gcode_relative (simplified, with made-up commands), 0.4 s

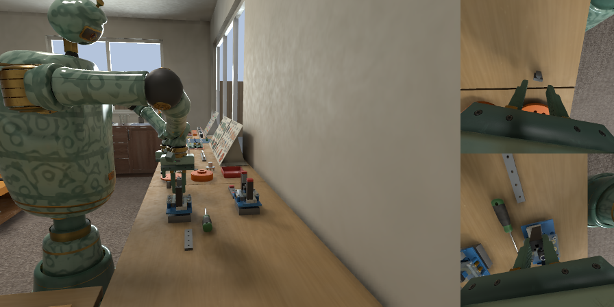R 378 -17 902, 1 0 -100, -100 -4 -1, 22. L 300 376 841, 0 0 -100, -98 20 0, 38. Base. Camera 455 -958 1216, 11 97 -20, 99 -11 1

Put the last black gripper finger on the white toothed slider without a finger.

T1 G91 G1 X0.0 Y0.0 Z0.0 A0.0 B0.0 C0.0 S9.8
T2 G91 G1 X-1.8 Y-1.0 Z-16.8 A0.0 B0.0 C0.7 S37.8
